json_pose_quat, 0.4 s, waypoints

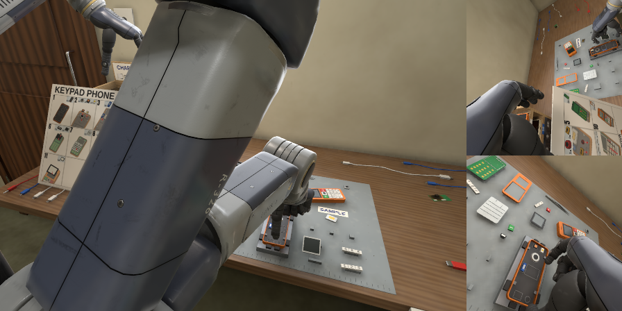R 304 -219 881, -4 0 -100, 99 -10 -4, 43, tips 15 7 121, 15 87 122, 7 43 74, -10 40 66, -21 40 59. L 429 196 1153, 0 0 -100, -42 91 0, 96, tips 15 12 123, 21 -106 124, 4 -106 125, -13 -107 122, -28 -104 102. Base. Camera -141 -245 1294, 83 25 -49, 29 -96 1
{"right": {"position": [0.304, -0.219, 0.881], "rotation": [0.013, -0.740, -0.672, 0.014], "gripper": 0.043, "thumb": [0.015, 0.007, 0.121], "index": [0.015, 0.087, 0.122], "middle": [0.007, 0.043, 0.074], "ring": [-0.010, 0.040, 0.066], "little": [-0.021, 0.040, 0.059]}, "left": {"position": [0.429, 0.196, 1.153], "rotation": [0.001, 0.217, -0.976, 0.002], "gripper": 0.096, "thumb": [0.015, 0.012, 0.123], "index": [0.021, -0.106, 0.124], "middle": [0.004, -0.106, 0.125], "ring": [-0.013, -0.107, 0.122], "little": [-0.028, -0.104, 0.102]}, "base": [0.000, 0.000, 0.000]}

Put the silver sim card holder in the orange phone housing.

{"right": {"position": [0.366, -0.285, 0.876], "rotation": [0.009, -0.777, -0.629, 0.007], "gripper": 0.019, "thumb": [0.016, 0.025, 0.106], "index": [0.017, 0.069, 0.108], "ring": [-0.010, 0.040, 0.065], "little": [-0.021, 0.039, 0.059]}, "left": {"position": [0.429, 0.196, 1.152], "rotation": [0.000, 0.217, -0.976, 0.001]}}
